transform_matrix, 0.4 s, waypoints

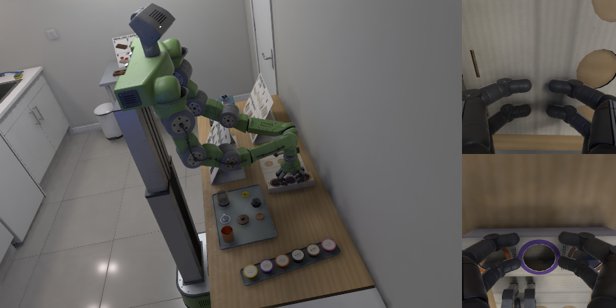R 519 -63 45, 0 -3 -100, -100 -1 0, 46, tips 18 -31 131, 18 31 131, -18 32 132, -18 -32 131. L 555 88 -3, 1 0 -100, 0 100 0, 19, tips 18 18 128, 18 -17 128, -18 -18 128, -18 17 128. Base. Camera 257 -1237 1203, -1 79 -61, 98 -11 -15
right matrix: 0.012 -1.000 0.002 0.519 -1.000 -0.012 -0.029 -0.063 0.029 -0.002 -1.000 0.045; gripper: 0.046; thumb: 0.018 -0.031 0.131; index: 0.018 0.031 0.131; middle: -0.018 0.032 0.132; ring: -0.018 -0.032 0.131
left matrix: -1.000 -0.003 0.012 0.555 -0.003 1.000 -0.002 0.088 -0.012 -0.002 -1.000 -0.003; gripper: 0.019; thumb: 0.018 0.018 0.128; index: 0.018 -0.017 0.128; middle: -0.018 -0.018 0.128; ring: -0.018 0.017 0.128
base: 0.000 0.000 0.000

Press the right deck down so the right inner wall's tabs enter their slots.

right matrix: 0.012 -1.000 0.000 0.530 -1.000 -0.012 -0.017 -0.060 0.017 0.000 -1.000 0.045; index: 0.018 0.031 0.130; middle: -0.018 0.032 0.131; ring: -0.018 -0.031 0.130
left matrix: -1.000 -0.005 0.003 0.549 -0.005 1.000 -0.001 0.090 -0.003 -0.001 -1.000 -0.009; gripper: 0.024; thumb: 0.018 0.020 0.131; index: 0.018 -0.020 0.131; middle: -0.018 -0.020 0.130; ring: -0.018 0.020 0.130
